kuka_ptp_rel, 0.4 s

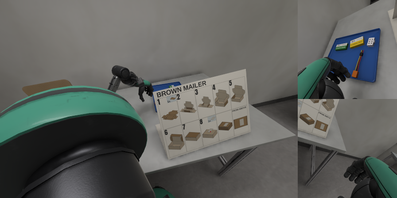R joints 12 37 14 132 62 -87 -9, 441 -240 954, 14 10 -98, 81 56 17, 42, tips 15 18 124, 21 75 125, 4 75 125, -12 76 122, -28 78 109. L joints -18 33 59 132 56 -93 -1, 318 494 929, 0 0 -100, -98 -21 0, 46, tips 16 -16 125, 21 -78 126, 4 -77 125, -13 -77 122, -27 -80 109. Torso joints 224. Base. Head 57 34. Camera 113 74 1285, 36 69 -63, 83 -54 -12

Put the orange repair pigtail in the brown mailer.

R: GRIP(42.1)
L: PTP_REL {A1 3.32, A2 3.72, A3 -8.42, A4 -1.45, A5 -12.79, A6 -0.14, A7 17.26}
L: GRIP(43.5)
L: SET_thumb({thumb_x -0.9, thumb_y -0.2, thumb_z 0.0})
L: SET_index({index_x 0.0, index_y 0.7, index_z 0.0})
L: SET_middle({middle_x 0.0, middle_y 0.6, middle_z 0.0})
